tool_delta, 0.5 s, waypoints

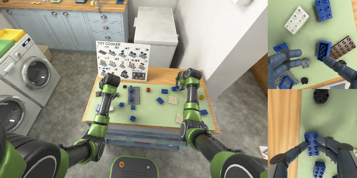R 347 784 552, 0 100 0, 15 0 -99, 20, tips 0 -19 144, 12 18 146, -12 19 146. L -179 754 456, 0 100 0, -82 0 57, 44, tips 0 31 129, 12 -30 130, -12 -30 131. Base. Camera 829, 0 83 56, 100 0 0

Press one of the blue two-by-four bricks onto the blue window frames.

R501500499500500500524t500488502i500512501m500511501 L500500500500500500501t500500500i500500500m500500500 B500500500
